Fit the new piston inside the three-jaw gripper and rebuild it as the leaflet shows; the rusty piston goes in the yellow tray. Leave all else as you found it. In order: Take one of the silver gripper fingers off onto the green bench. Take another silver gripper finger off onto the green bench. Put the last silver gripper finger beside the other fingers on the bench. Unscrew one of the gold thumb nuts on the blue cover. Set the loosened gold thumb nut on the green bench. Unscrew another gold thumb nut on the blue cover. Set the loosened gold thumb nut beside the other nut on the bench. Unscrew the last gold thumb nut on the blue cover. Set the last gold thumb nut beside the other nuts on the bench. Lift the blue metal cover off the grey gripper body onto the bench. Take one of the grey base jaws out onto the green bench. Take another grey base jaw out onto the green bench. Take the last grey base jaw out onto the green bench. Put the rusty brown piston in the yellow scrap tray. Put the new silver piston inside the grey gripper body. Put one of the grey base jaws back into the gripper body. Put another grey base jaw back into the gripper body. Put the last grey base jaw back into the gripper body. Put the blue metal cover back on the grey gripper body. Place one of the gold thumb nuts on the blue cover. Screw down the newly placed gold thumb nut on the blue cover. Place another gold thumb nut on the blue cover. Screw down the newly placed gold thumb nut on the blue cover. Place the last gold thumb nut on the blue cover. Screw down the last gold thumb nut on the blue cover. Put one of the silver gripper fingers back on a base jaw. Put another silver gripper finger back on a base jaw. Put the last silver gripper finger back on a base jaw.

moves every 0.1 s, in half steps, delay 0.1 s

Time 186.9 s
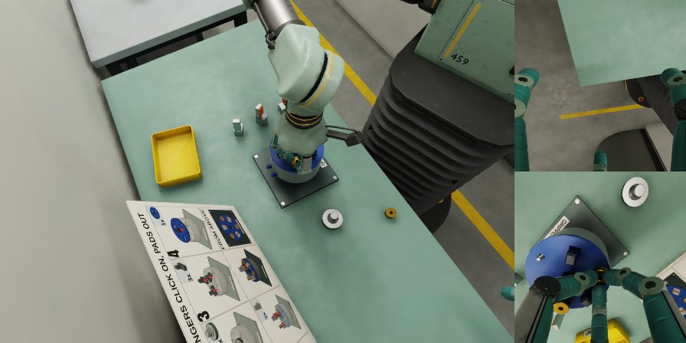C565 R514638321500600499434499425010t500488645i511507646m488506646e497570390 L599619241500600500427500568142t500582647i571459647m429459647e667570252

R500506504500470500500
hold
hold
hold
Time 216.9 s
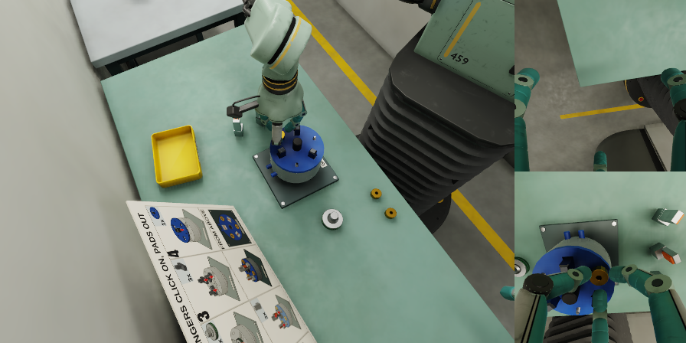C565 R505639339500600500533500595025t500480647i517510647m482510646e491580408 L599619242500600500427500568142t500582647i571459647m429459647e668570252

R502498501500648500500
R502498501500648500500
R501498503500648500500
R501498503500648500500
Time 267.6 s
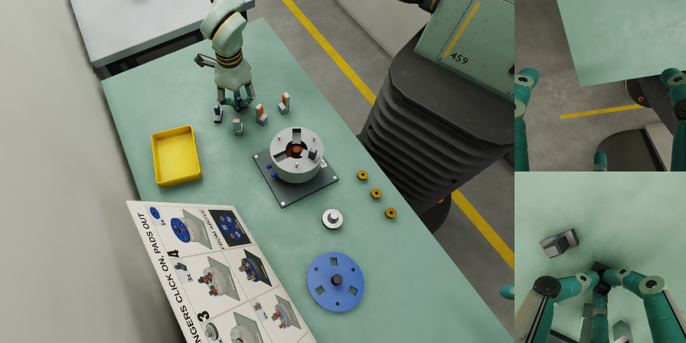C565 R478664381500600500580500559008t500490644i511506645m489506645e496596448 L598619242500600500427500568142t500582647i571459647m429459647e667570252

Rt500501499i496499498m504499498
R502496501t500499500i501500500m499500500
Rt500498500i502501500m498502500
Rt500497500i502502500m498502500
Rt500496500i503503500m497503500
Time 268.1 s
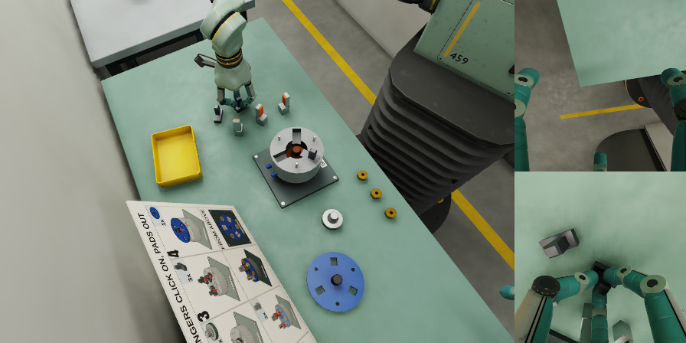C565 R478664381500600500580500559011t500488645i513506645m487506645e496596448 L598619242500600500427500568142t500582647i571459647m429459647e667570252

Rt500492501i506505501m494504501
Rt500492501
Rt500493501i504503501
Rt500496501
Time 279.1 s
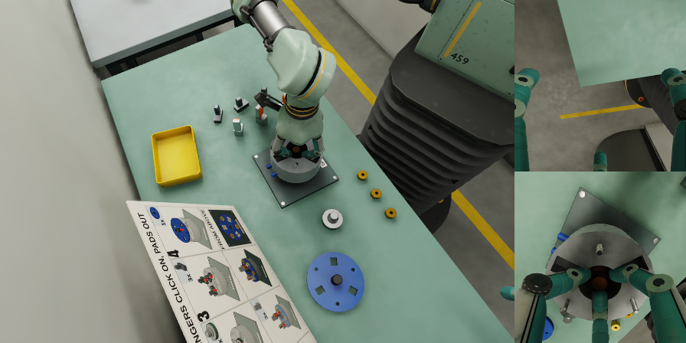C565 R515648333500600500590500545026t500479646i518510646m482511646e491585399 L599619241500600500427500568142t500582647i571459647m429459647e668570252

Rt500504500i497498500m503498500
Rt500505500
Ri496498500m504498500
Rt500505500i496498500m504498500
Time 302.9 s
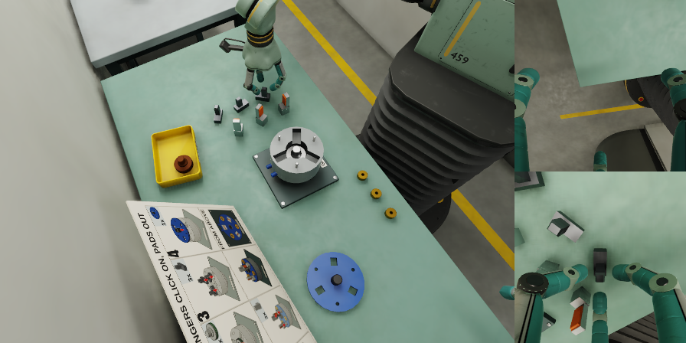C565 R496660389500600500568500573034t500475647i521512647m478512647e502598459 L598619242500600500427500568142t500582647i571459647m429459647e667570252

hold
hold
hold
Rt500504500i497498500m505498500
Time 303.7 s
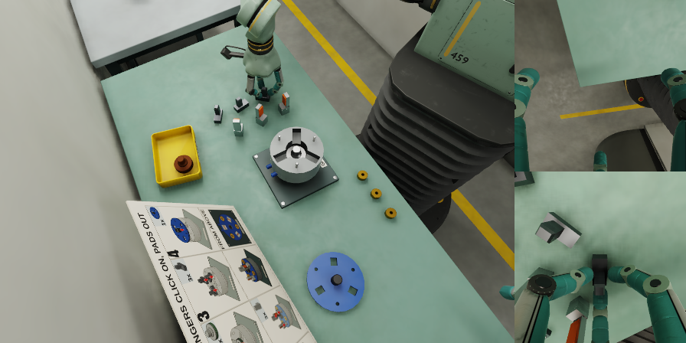C565 R496664389500600500569500573016t500484647i514508647m486508648e502598460 L598619242500600500427500568142t500582647i571459647m429459647e667570252

R502498501t500507496i490494494m510493493
Rt500508496i489494494m512493494
Rt500508496i490493494m509495495
Rt500508496m507496497
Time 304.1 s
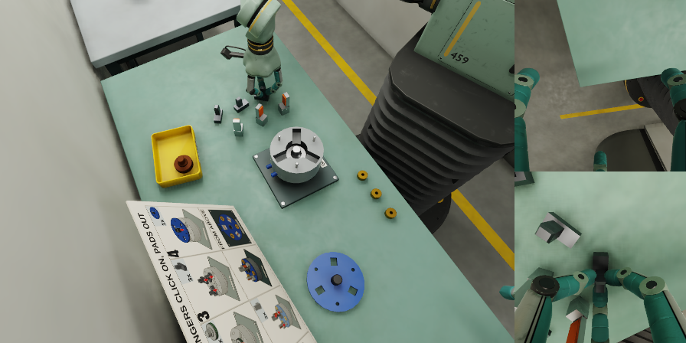C565 R496664389500600500569500573009t500486646i511507645m491505645e502599460 L598619242500600500427500568142t500582647i571459647m429459647e667570252

Rt500509496i492492495
hold
Ri491491494m507496496
Rt500509495i491490494
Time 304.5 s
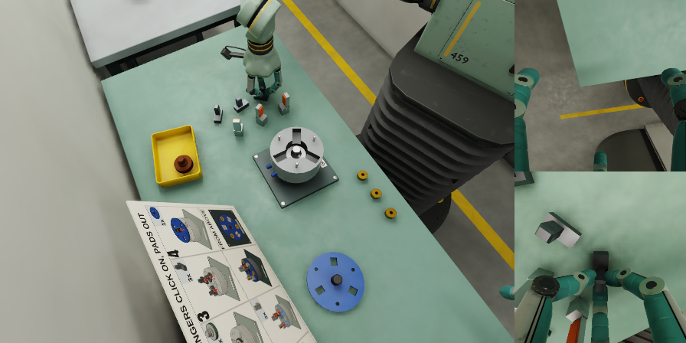C565 R496664389500600500569500573008t500487646i511508645m491505645e502599460 L598619242500600500427500568142t500582647i571459647m429459647e667570252

R502494501t500510495
R503482499500502500500i491489493m508496496
R503462497i490489493
R509436486500506500500
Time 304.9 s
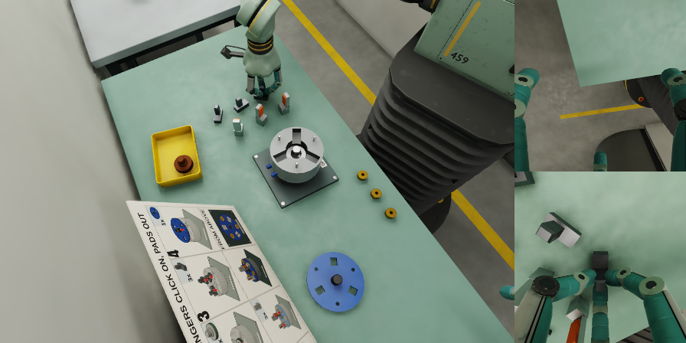C565 R496662389500600500569500572008t500487646i511507645m492505645e502598460 L598619242500600500427500568142t500582647i571459647m429459647e667570252

R514412473500508500500t500511494i489489492e486462469
R526396448500512500500t500512494i488488492m508495495
R534392427502514501500i488487491
R543398407502516501500
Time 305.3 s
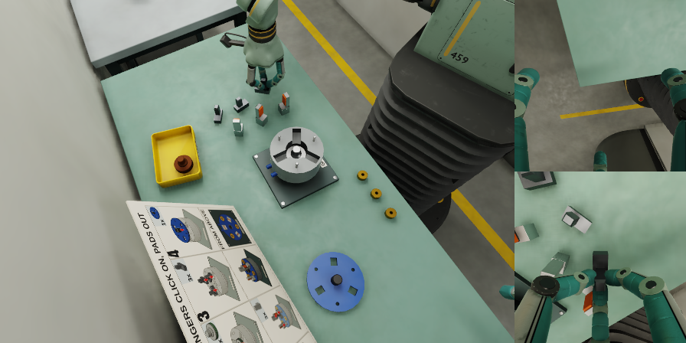C565 R498650384500600499572500569007t500487646i511507645m492505645e500594456 L598619242500600500427500568142t500582647i571459647m429459647e667570252

R548408394500516500500
R553418383500516500500
R557428378500516500500
R560438375500516500500e484440355
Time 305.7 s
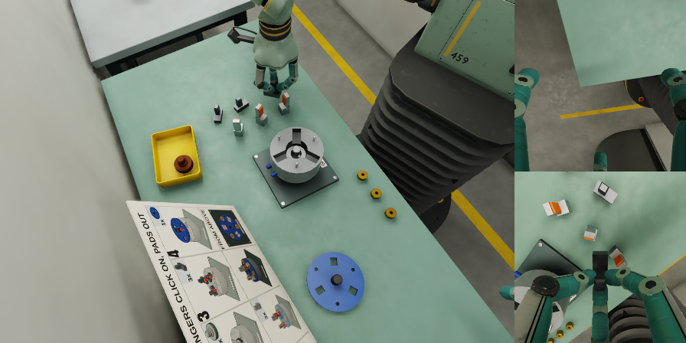C565 R505636368500600500578500563007t500487646i511506645m492504645e495583440 L598619242500600500427500568142t500582647i571459647m429459647e667570252

R560448373498518499500t500513493i489487491m507496496e493446354
R560458369498518499500
R561470367498516499500
R560490369500516500500
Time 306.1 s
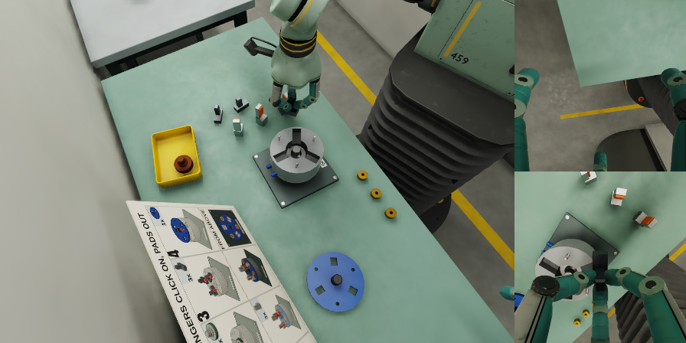C565 R514629348500600500583500555007t500487646i511506645m492504645e493574417 L598619242500600500427500568142t500582647i571459647m429459647e667570252

R557510378500516500500i488486491m506496497
R543532407498514499500
R529544440498510499500
R515538471
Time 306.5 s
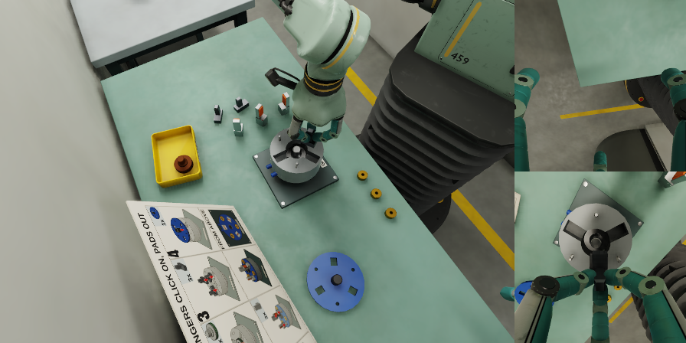C565 R522631329500600501588500548007t500487646i511506645m492504645e495573395 L599619241500600500427500568142t500582647i571459647m429459647e668570252

R508522490
Rt501513493i488485490m505497497
hold
R501498503
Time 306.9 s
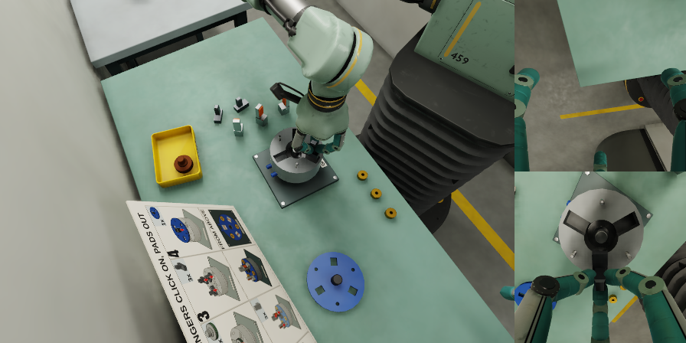C565 R523635327500600500588500547007t500487646i511506645m493504645e495576391 L599619242500600500427500568142t500582647i571459647m429459647e668570252

Rt501513493m504497498
hold
hold
R500498504
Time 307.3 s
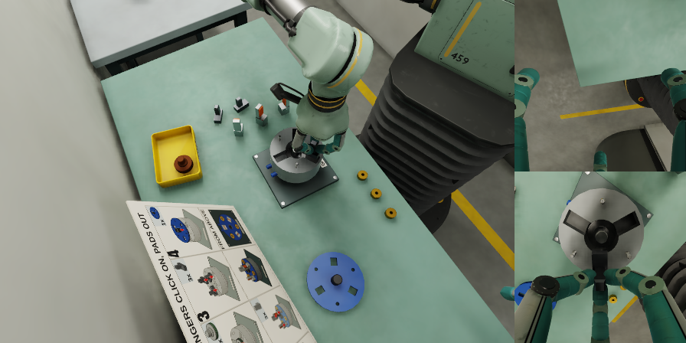C565 R523635327500600500588500547007t500487646i511506645m492504645e495576391 L599619241500600500427500568142t500582647i571459647m429459647e668570252

R499498504
hold
Rt501513493m503497498
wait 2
R503498503501502503500
R505502504502506505500
R506506502502508507500
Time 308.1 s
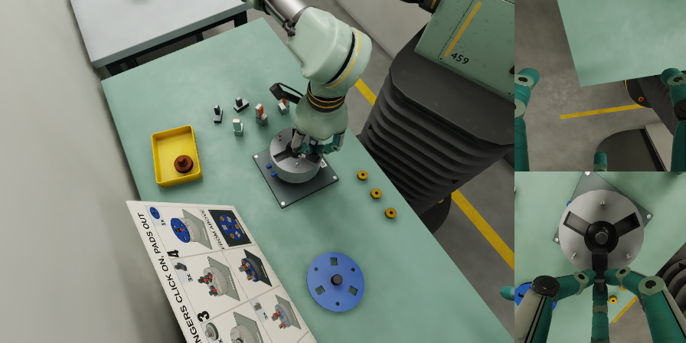C565 R523635327500600500589500546007t500487646i511506645m492504645e495576391 L599619242500600500427500568142t500582647i571459647m429459647e668570252

R506508502502506505500
R504508501501504503500
R501508503
R501506503
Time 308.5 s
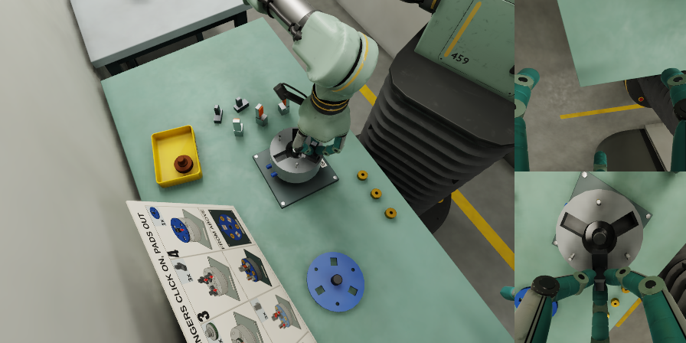C565 R524637327497600502590502544007t500487646i511506645m492504645e495576390 L599619241500600500427500568142t500582647i571459647m429459647e668570252

R501506503
R501506503
R501506503
R501506503
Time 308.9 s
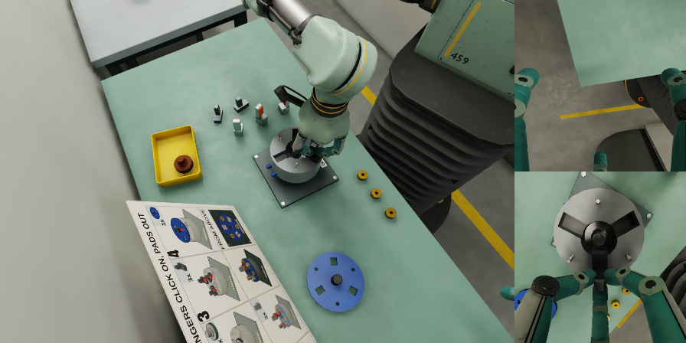C565 R524638327497600502590502543007t500487646i511506645m492504645e495577389 L599619242500600500427500568142t500582647i571459647m429459647e668570252

R499506502
R499506502
R501508503
R501508503
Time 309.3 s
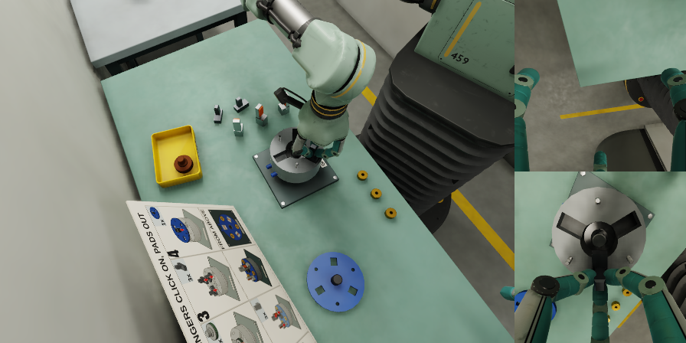C565 R523640327497600502590502543007t500487646i511506645m492504645e494578389 L599619241500600500427500568142t500582647i571459647m429459647e668570252

R501508503
R501508503
R501508503
R501508503
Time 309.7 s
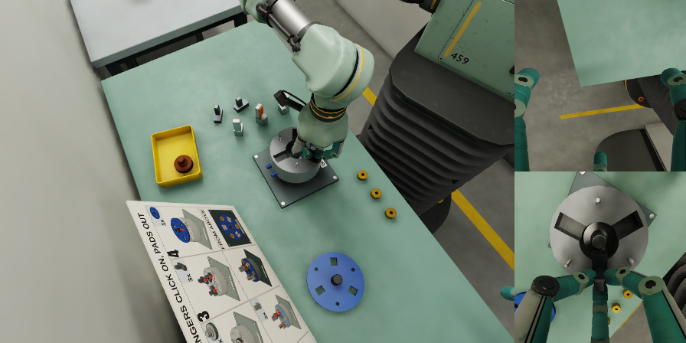C565 R523641327497600502590502543007t500487646i511506645m492504645e494579389 L599619241500600500427500568142t500582647i571459647m429459647e668570252

R501506503
R501506503
R501504503
hold
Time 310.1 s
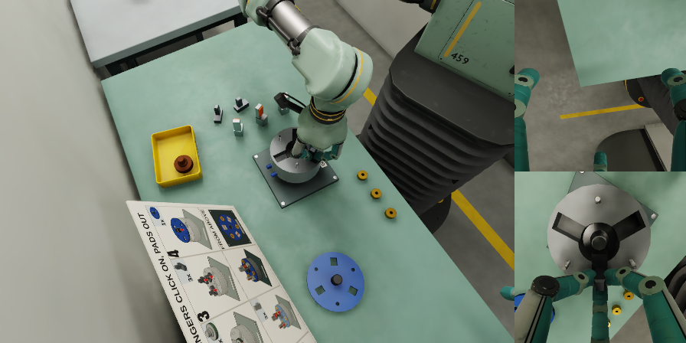C565 R523643327497600502590502543007t500487646i511506645m492504645e494580389 L599619241500600500427500568142t500582647i571459647m429459647e668570252

R504500501
R504498500
Rt501513493i488486490m502497498
R504498500t501513493
Rt501513493
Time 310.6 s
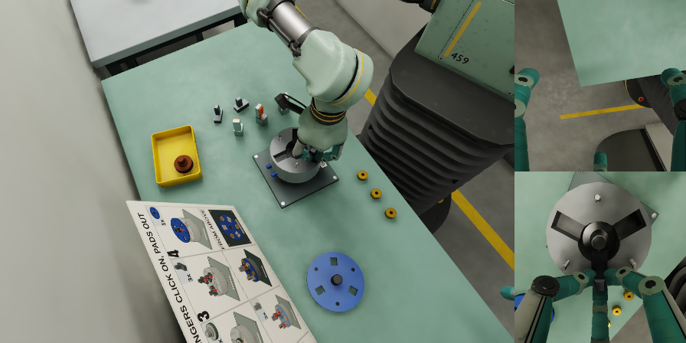C565 R524643327497600502590502543007t500487646i511506645m492504645e494580389 L599619242500600500427500568142t500582647i571459647m429459647e668570252

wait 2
Rt501507497i494493496m501499500
R502496501t500499500i499500500m501500500
Rt500498500i501501500m499501500
R502494501t500498500i502501500m497501500
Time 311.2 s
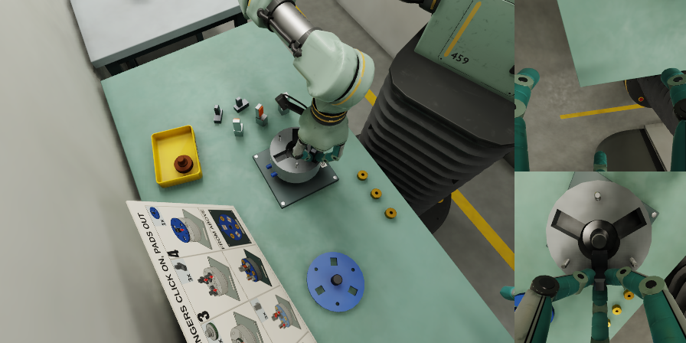C565 R524643326497600502590502543010t500485646i512507646m492504645e494580388 L599619242500600500427500568142t500582647i571459647m429459647e668570252

R501484503t500497500i503501500m496502500
R500468504t500501500i500499500m499500500
R494444511t500493500i507504500m491505501
R483430523500498500500t500493500m491506501
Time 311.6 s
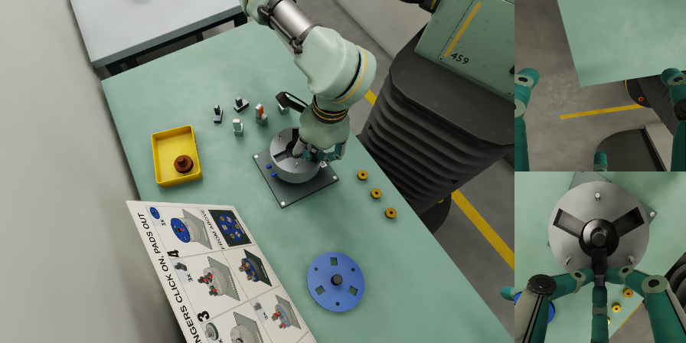C565 R524639327497600502590502543016t500483646i515508646m488506645e495578389 L599619241500600500427500568142t500582647i571459647m429459647e668570252

R459442551500494500500t500493500m491506501
R437466581501492498500i504503501
R419494602499490497500m497502500
R411510612499490497500t500499500m498501500
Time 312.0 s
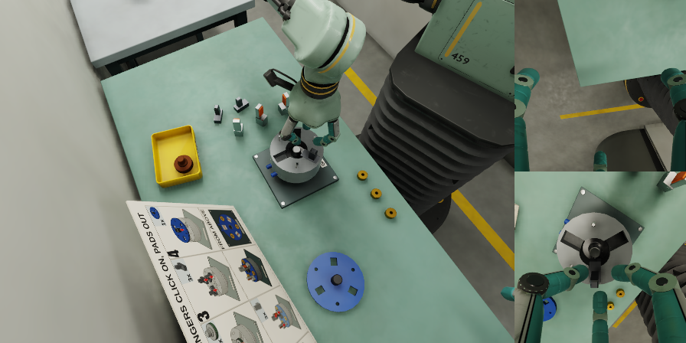C565 R518633334498600502589501546032t500476646i521512646m480512646e494574397 L599619241500600500427500568142t500582647i571459647m429459647e668570252

R410522614498488499500
R410528614500488500500
R413534613500488500500
R414536611500490500500
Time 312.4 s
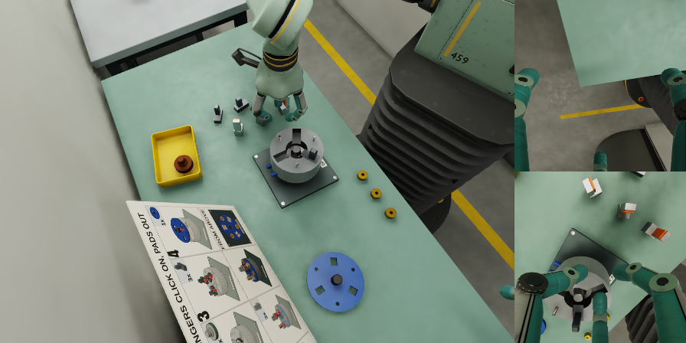C565 R502637354499600500585501552034t500475646i521512647m478512646e492579423 L598619242500600500427500568142t500582647i571459647m429459647e668570252

R414542611501490498500
R414548609501490498500
R418554606501488498500
R424558600500488500500
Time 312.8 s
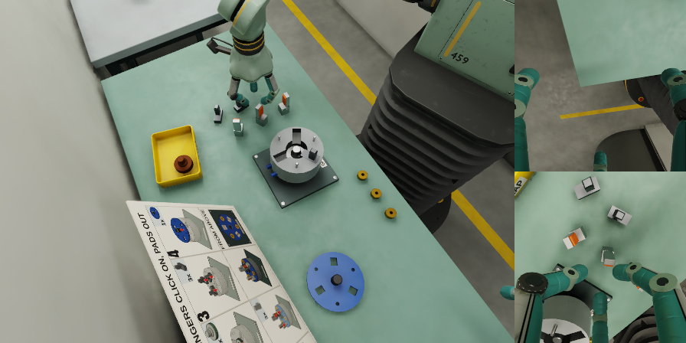C565 R488644370500600500582500557034t500475646i521512647m478512646e494586441 L598619242500600500427500568142t500582647i571459647m429459647e668570252

R440560580
R457558557500494500500
R477542532
R490522515
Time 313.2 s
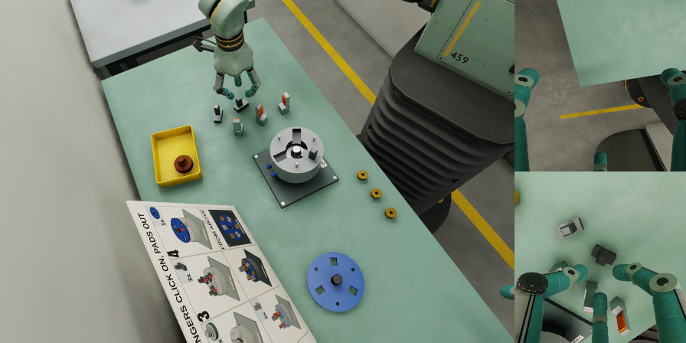C565 R480653381501600500580500560034t500475646i521512647m478512646e497591448 L598619242500600500427500568142t500582647i571459647m429459647e667570252

hold
hold
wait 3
R504498500
R505496498
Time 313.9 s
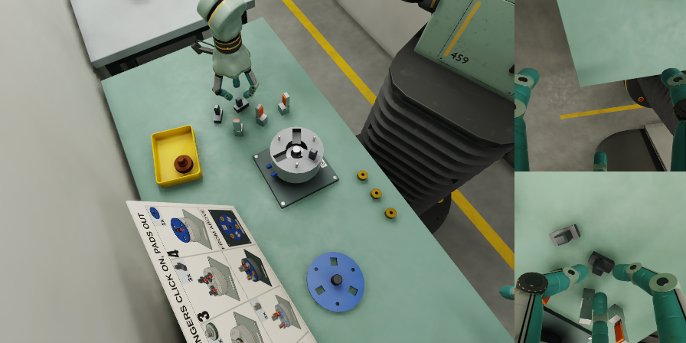C565 R479655382500600500580500560034t500475646i521512647m478512646e497593450 L598619242500600500427500568142t500582647i571459647m429459647e667570252

hold
hold
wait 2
R502508501499498502500
R504520501499496502500
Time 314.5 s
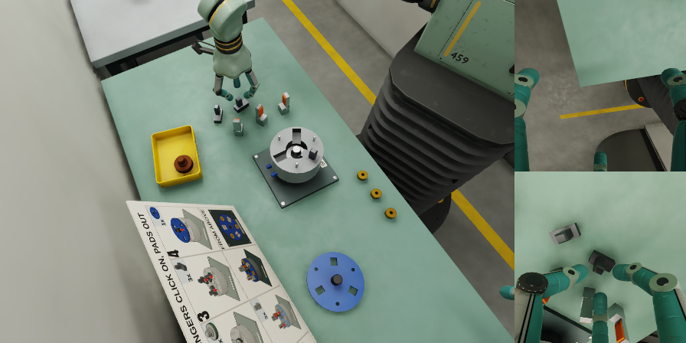C565 R479655381500600500580500560034t500475646i521512647m478512646e497593450 L598619242500600500427500568142t500582647i571459647m429459647e667570252

R504536501
R504542501500496500500
R504540501e496504492
R502534501
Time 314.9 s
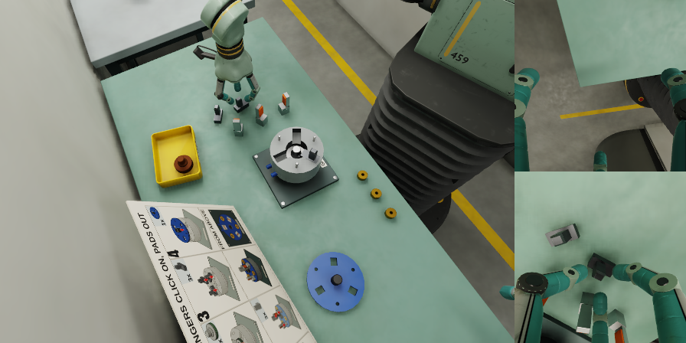C565 R479659381500600500579500562034t500475646i521512647m478512646e497594450 L598619242500600500427500568142t500582647i571459647m429459647e667570252

R502520501
hold
hold
Rt500504500i496498500m503498500
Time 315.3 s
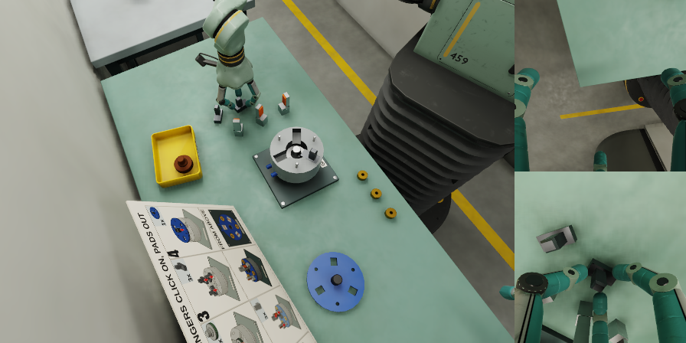C565 R479664381500600500578500562034t500475646i521512647m478512646e497595449 L598619242500600500427500568142t500582647i571459647m429459647e667570252

Rt500511500i489494500m510495500
Rt500511500i489494500m510495500
Rt500510500i493496500m510494500
Rt500499500i495497499m504497500
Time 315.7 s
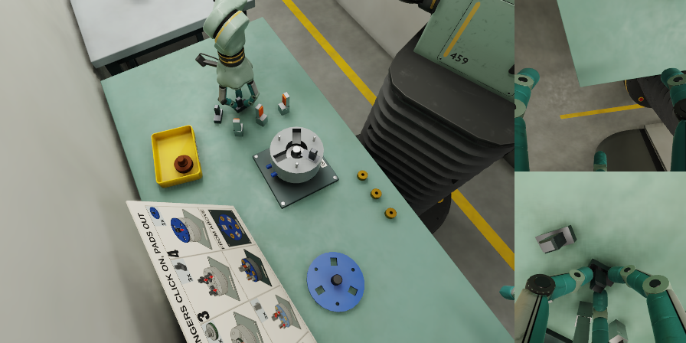C565 R479664381500600500578500562018t500483647i514508647m485509647e497595449 L598619242500600500427500568142t500582647i571459647m429459647e667570252

Rt500501499i497498498m501499499
Rt500506497i491495495m507497496
Rt500512495i486492492m513493492
Rt500509496i488493493m512494493
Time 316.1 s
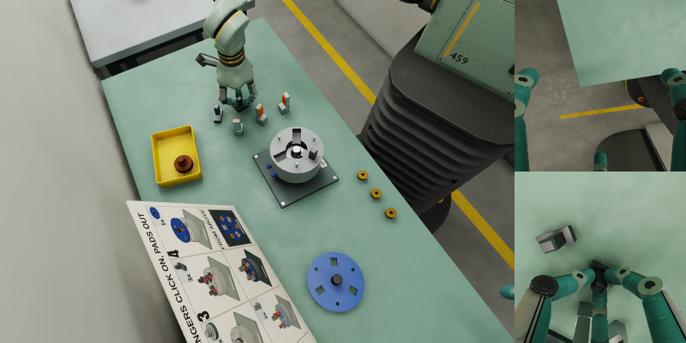C565 R479664381500600500578500562013t500485646i512507647m487507647e497595449 L598619242500600500427500568142t500582647i571459647m429459647e667570252

Rm512494493
Ri488495494
Rm512496494
Ri487496493
